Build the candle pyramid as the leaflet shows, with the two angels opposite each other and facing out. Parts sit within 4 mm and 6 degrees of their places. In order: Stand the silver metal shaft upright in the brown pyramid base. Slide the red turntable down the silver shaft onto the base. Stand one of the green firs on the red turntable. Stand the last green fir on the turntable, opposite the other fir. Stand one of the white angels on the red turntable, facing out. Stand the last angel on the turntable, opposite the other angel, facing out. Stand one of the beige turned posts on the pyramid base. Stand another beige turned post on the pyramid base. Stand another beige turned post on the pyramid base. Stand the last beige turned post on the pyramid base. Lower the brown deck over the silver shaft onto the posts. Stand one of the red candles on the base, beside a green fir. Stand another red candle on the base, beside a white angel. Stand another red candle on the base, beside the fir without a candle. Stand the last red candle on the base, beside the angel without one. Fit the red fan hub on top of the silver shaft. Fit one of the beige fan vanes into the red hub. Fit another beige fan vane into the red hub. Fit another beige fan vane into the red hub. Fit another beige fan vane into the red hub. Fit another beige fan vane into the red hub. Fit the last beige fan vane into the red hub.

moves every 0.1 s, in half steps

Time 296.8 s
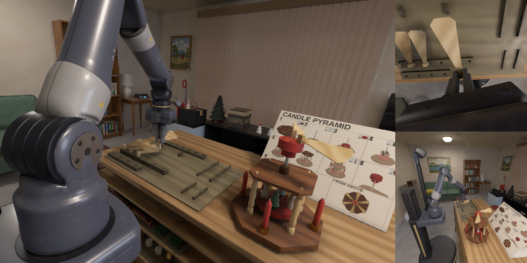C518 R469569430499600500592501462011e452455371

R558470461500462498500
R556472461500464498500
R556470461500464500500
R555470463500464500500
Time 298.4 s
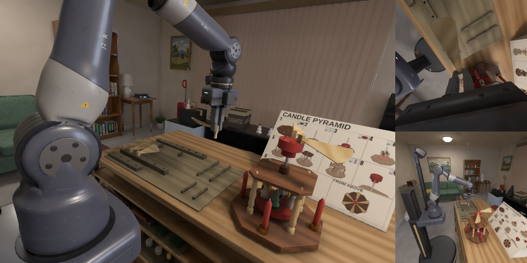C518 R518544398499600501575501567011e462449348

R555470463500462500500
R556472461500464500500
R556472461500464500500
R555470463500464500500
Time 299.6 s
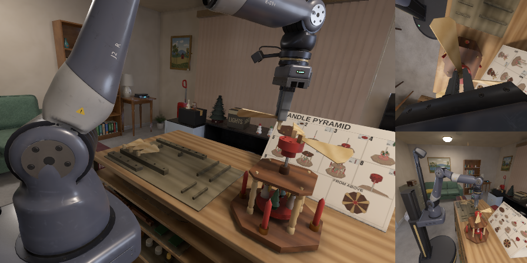C518 R556527374497600499507501600011e479454345

R529506480
R513516490
R504518497
R500514500500500498500
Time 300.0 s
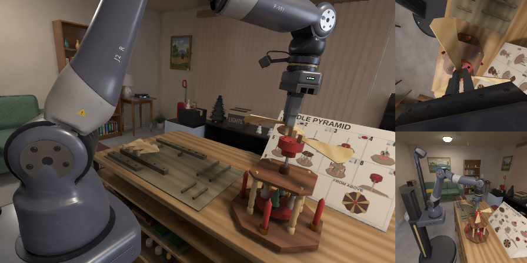C518 R559530372497600499507501600011e482456344

R498508500
hold
R498500500
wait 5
R496500499
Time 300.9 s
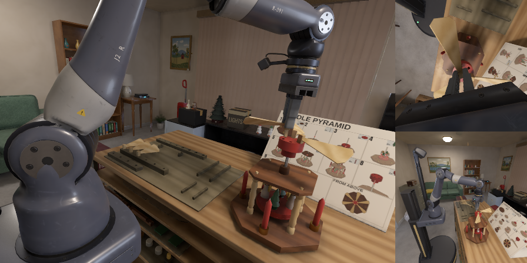C518 R559531372498600500507501600011e482456344

hold
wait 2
R498500500
R496502499
R496502499502498500500
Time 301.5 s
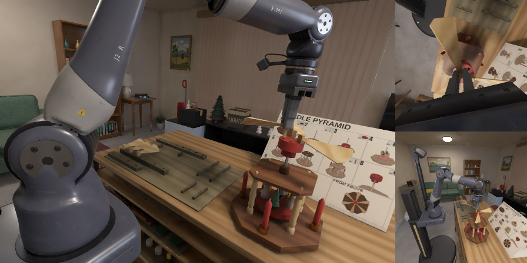C518 R558531372498600500507501600011e482455344

R498502500
R498504500
R498506500
R498508500
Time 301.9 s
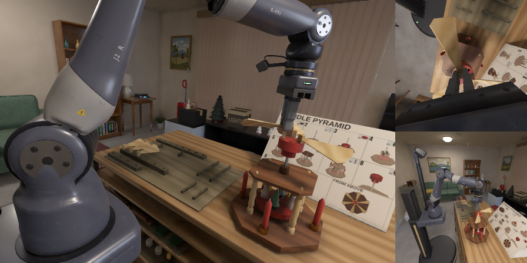C518 R558532372498600500506500600011e482455344

R498510498
R498510498
R500510500
R500510500
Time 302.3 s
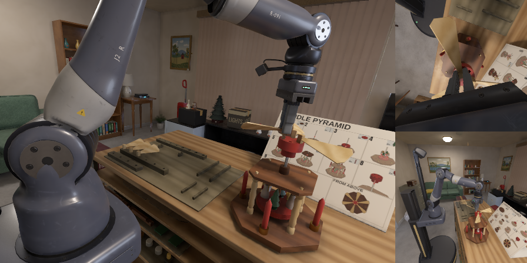C518 R558534372498600500506500600011e482456345

R498510500
R498508498
R498508498
R498508498
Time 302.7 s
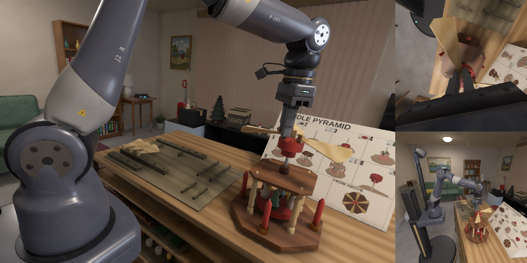C518 R558537372498600500506500600011e483456345

R498504500
hold
hold
hold
R500500498500500500505
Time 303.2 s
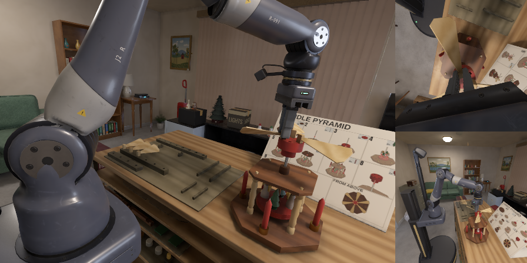C518 R558537372498600500506500600011e483456345

hold
hold
R498498500
R498494500
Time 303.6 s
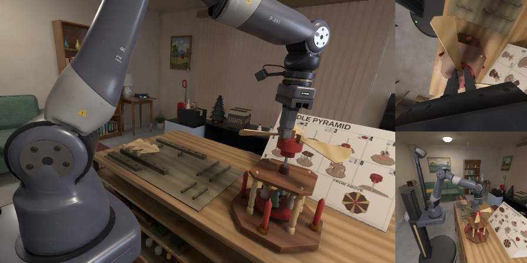C518 R558537372498600500506500600016e483456345

R498484500
R496474501
R494468503
R485472510500502500500
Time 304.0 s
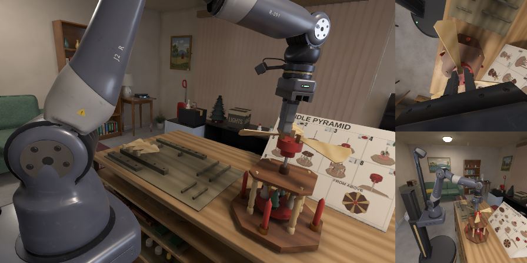C518 R557533373498600500506500600016e481455345

R465484522500506500500
R445500533500512502500
R432512543501524504500
R429520547501532504500
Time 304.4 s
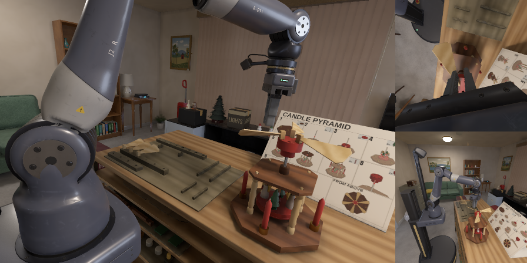C518 R547532380497600501516500599016e475452345

R432524543501536504500
R434524542501536506500
R436524540503536506500
R438526540503536504500
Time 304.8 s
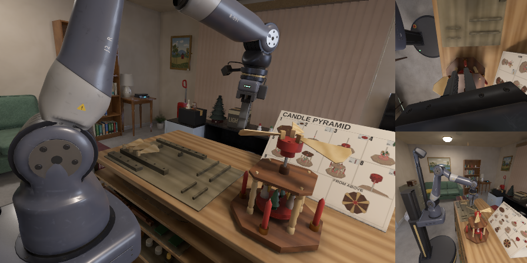C518 R532538389493600503542500591016e469450346

R440524540503536504500
R440524540503536504500
R438524542503538504500
R438524542505536505500
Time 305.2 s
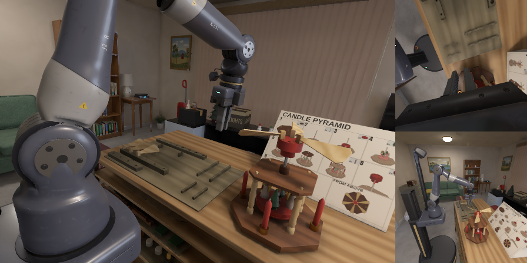C518 R519543399492599507566500575016e464449347

R440524540505536505500
R438524540505536505500
R438524540504536503500
R440524540504536503500
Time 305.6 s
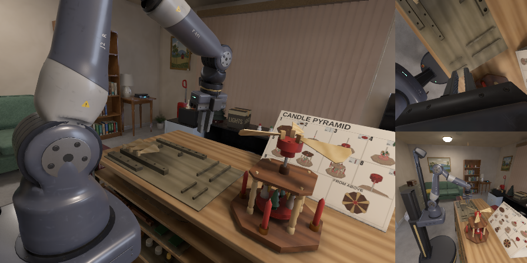C518 R506549408492599513584500555016e459448348

R440526542506538503500
R440524540506538503500
R440524540506536503500
R442524541508536503500
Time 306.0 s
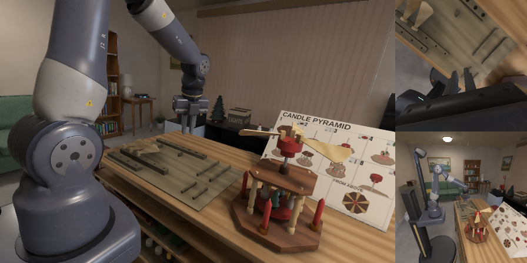C518 R492555417495598518596499529016e456448351

R442524541506536503500
R442524541506536501500
R442524539506536501500
R447522537506534501500
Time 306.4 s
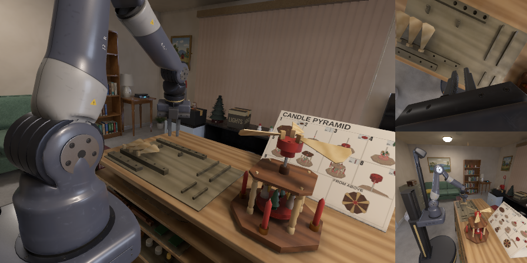C518 R480560427500597523600500502016e453449355

R451520536506532501500
R451520534506530501500
R454518530504530501500
R456518528504528499500
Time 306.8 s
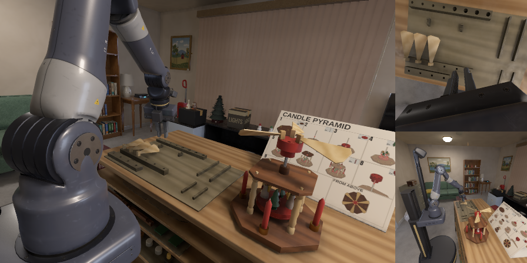C518 R469565434506597525598500478016e450450360

R458518529506526499500
R458518529506526501500
R460518529504528501500
R460518527504526499500
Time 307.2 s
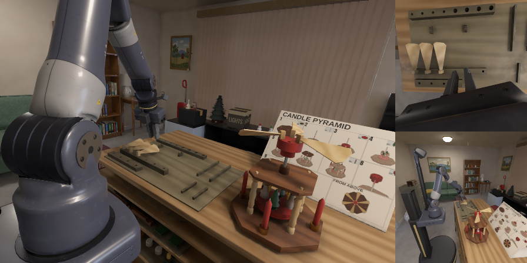C518 R460569441512596527591500459016e446453367

R458518529504526499500
R454522530504526499500
R449530534502522498500
R451534532502516500500
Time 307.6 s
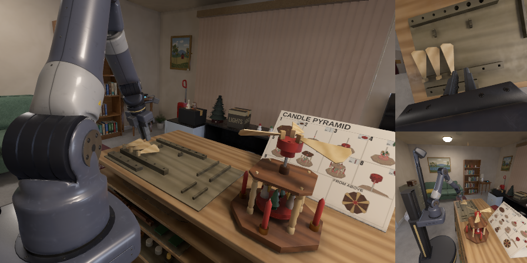C518 R449575448519595526582499443016e440457376

R462532525502510500500
R476526515
R487524506
R494518501
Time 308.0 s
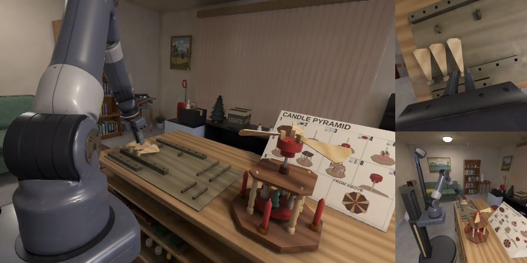C518 R443581452520595526579500439016e437462383

R498514500
R500508498
R502502498
R502500498500502500500
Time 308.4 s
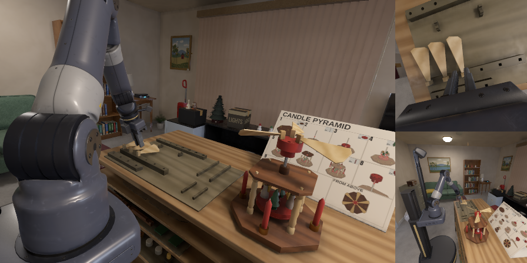C518 R443583453520595526579500439016e436463384

hold
R500498498
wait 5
R502498498
hold
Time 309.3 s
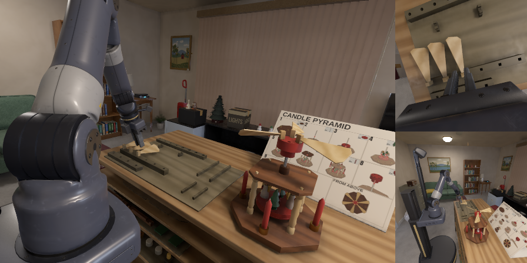C518 R443583453520595525579500438016e436463384

hold
hold
R503512496500500500510
R503526496
R500530498
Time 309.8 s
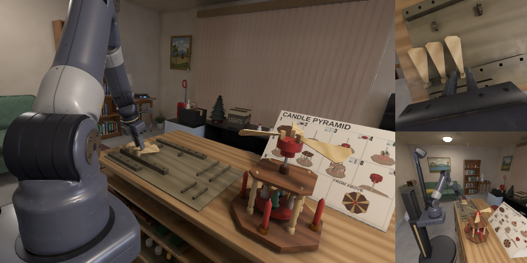C518 R443586453520595525579500438026e436464386

R500524498
R500518498
R503512496
R500506498
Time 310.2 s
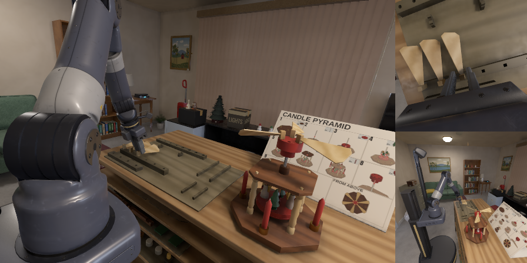C518 R443591453520595525579499438026e436467389

hold
hold
hold
R502498498502500500483
hold
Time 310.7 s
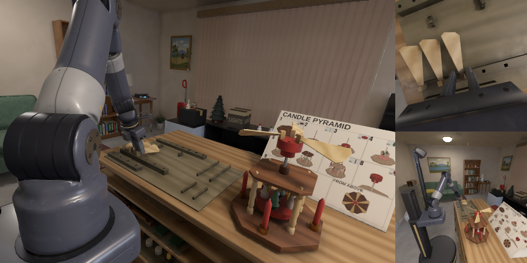C518 R443591453520594526579500438023e436467389

hold
hold
hold
hold
R500494498
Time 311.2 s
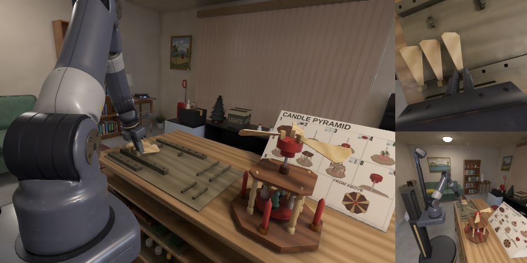C518 R443591453520594526579500438011e436467389

R500484498503500496500
R501474496
R501466496
R503458496
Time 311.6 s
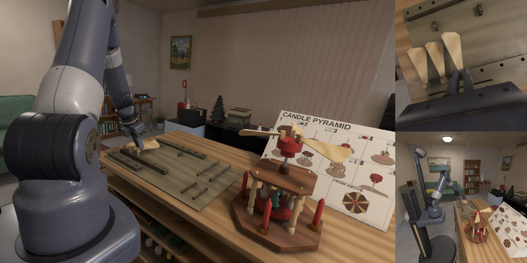C518 R443585452522594527579500438011e436464386

R509448495
R524438489
R541428477500504500500
R559426465500508500500
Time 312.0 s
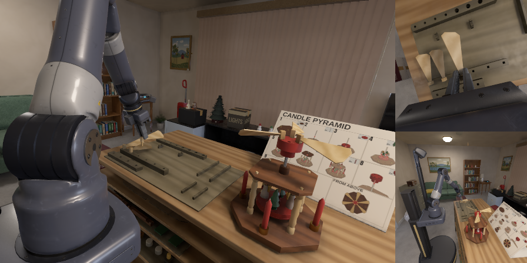C518 R450571449522594527578500437011e439457376

R572432459500512500500
R580444456500516500500
R585452453500518498500
R587458449500520498500
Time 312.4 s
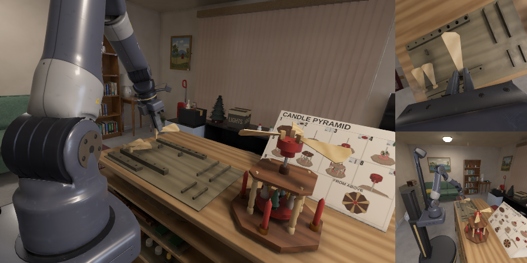C518 R467559439525594524570500428011e445451362

R588460447500522500500
R588462445500522500500
R586464445500520498500
R586462443498522498500
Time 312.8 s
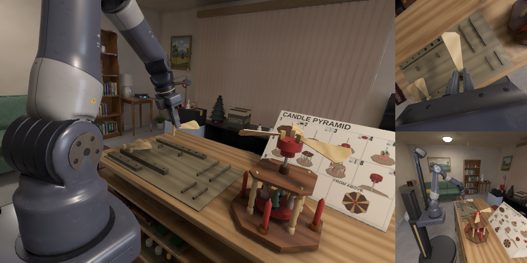C518 R486551428529594520557500418011e448448352

R584462445498522498500
R586462445500522498500
R586462445500520498500
R584462443500520500500
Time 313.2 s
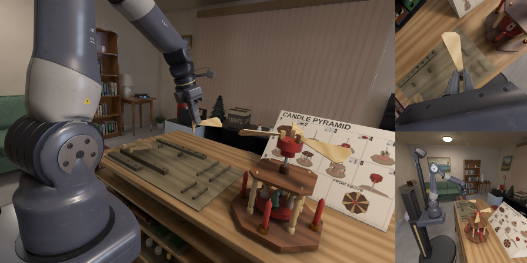C518 R504543416532594516544500410011e449446344

R584462443500522500500
R586462443500522498500
R584462443498520498500
R584462445498520498500
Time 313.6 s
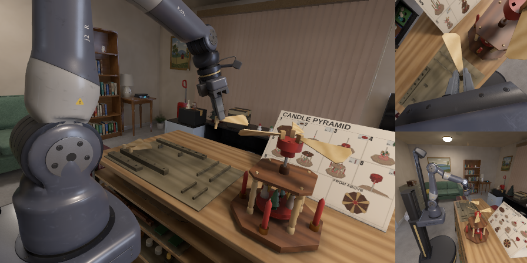C518 R523535403534594510529500404011e450446340

R586462445498522498500
R586464445500522500500
R586462445500522500500
R586462445498522498500
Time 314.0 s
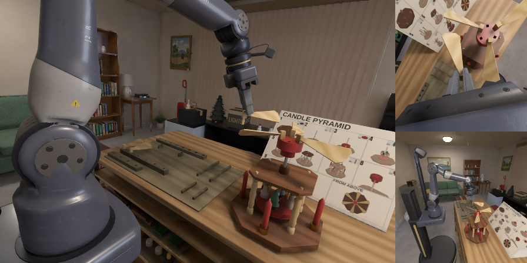C518 R541526391535594505513500401011e455446341

R586462445498522498500
R586466447500520498500
R586470445500520498500
R582482446498516498500
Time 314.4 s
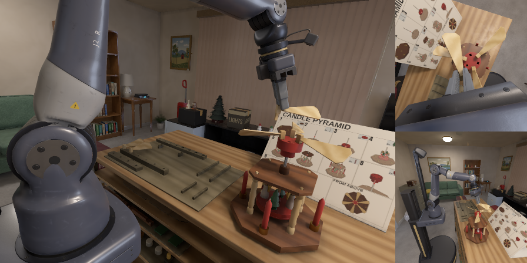C518 R558520381536593500499500400011e464448342

R573500451498512500500
R558518459500508500500
R536530472
R516530484
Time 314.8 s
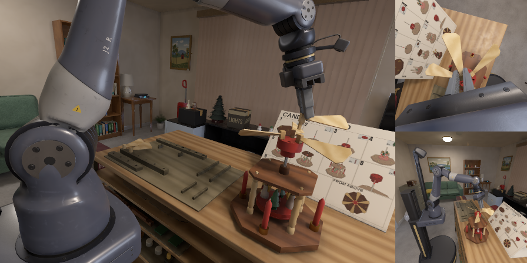C518 R571524372535594498493500400011e473451343

R505526493
R501520496
R498514498
R498508500
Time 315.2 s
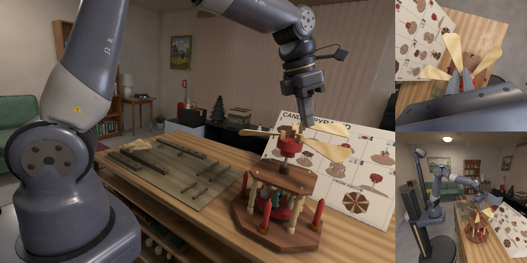C518 R571528371536593497493500400011e474452343

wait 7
R498500500
hold
hold
hold
R498498498500500498500
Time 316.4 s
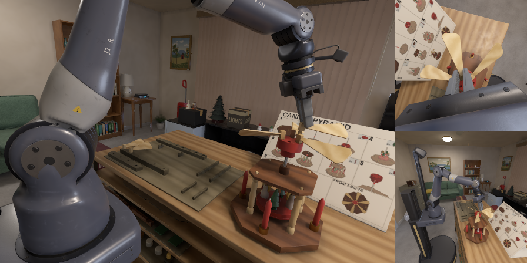C518 R571529371536593497493500400011e474452343

R500500498499500494500
R500502498499498494500
R500504500
R498506498
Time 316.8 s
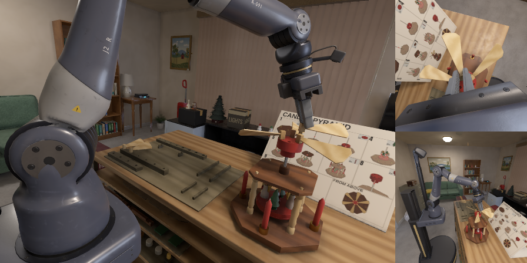C518 R571529371539592497494499400011e473452343

R498506500
R500506500
R500508498
R500510498
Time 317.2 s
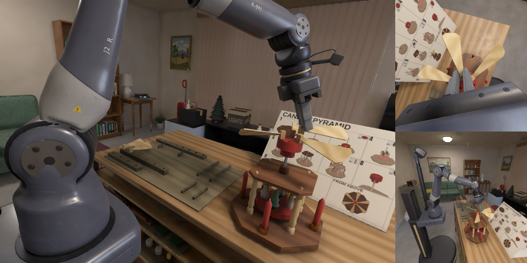C518 R571531371539592497494499400011e474452343

R498510498
R498510500
R498510500
R500512500
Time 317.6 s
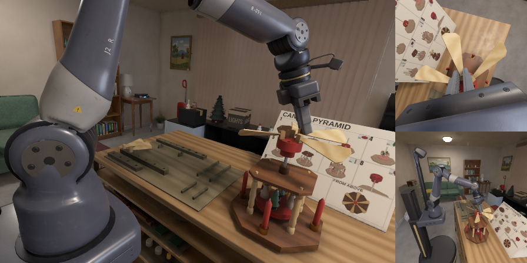C518 R571533371539592497494499400011e475452343

R500510498
R498508498
hold
hold
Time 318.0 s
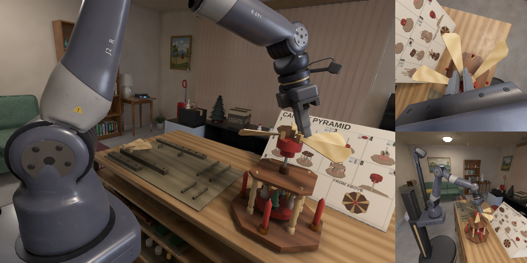C518 R571535371539592497494499400011e475452343

R500500500500500500505
hold
hold
hold
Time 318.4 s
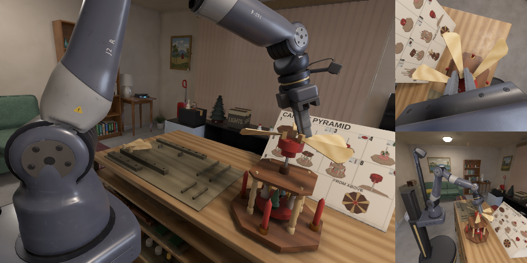C518 R571535371539592497494499400016e475452344

R498496500
R498488500
R498480500
R496472499
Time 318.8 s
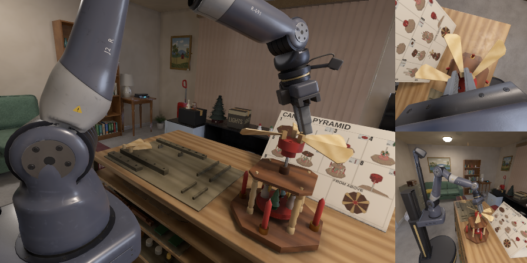C518 R571532371539592497494499400016e474452343

R492468503
R476476515
R458488531500498500500
R439504546500492500500
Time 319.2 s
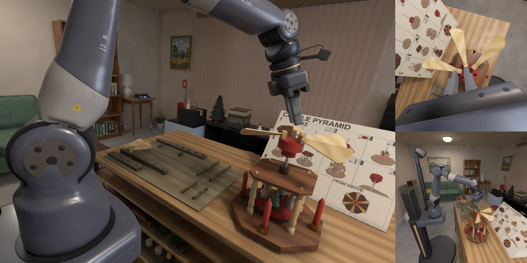C518 R564528376539592498496499400016e470450343

R428516557500488500500
R421524562500486502500
R419530562502482502500
R419532560502480502500
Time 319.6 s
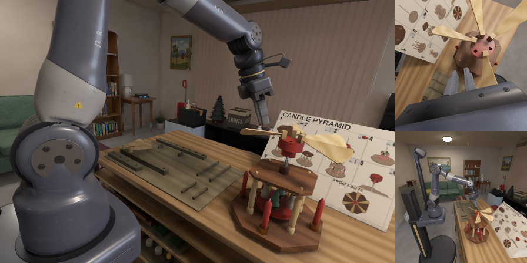C518 R547534390538592502508499400016e462448344

R418532558500480502500
R416532555500480502500
R416532555502480502500
R414532553502480502500
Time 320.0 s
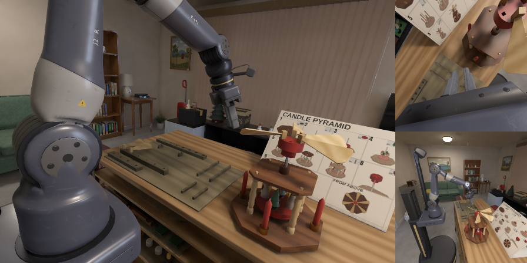C518 R529542402537593508522499403016e456447345

R415532551500482502500
R413532551499482504500
R413532549501480504500
R413532549502480502500
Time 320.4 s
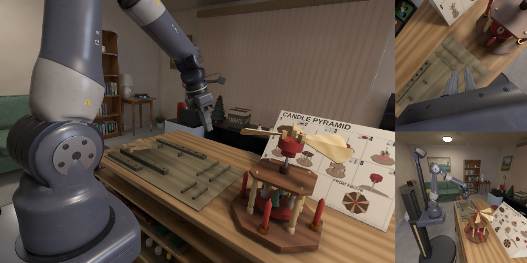C518 R510549414534593513536499407016e453447347

R413532549500480502500
R411534549500480502500
R413532549500480502500
R413532549499480504500
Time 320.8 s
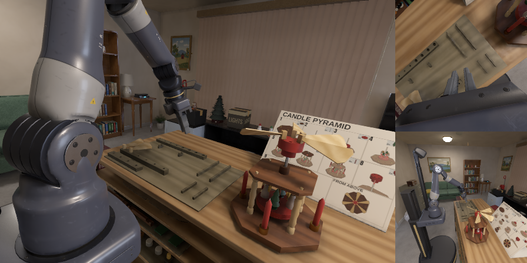C518 R490556425531594517550499413016e450448352

R413532549501480504500
R413532549502480502500
R413530551500480502500
R414532553500482502500
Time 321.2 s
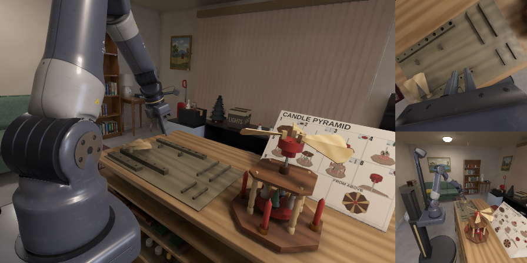C518 R471563436527594521562499421016e447450361

R415532551500482502500
R415532551500480502500
R416532551500480502500
R416532551500480502500
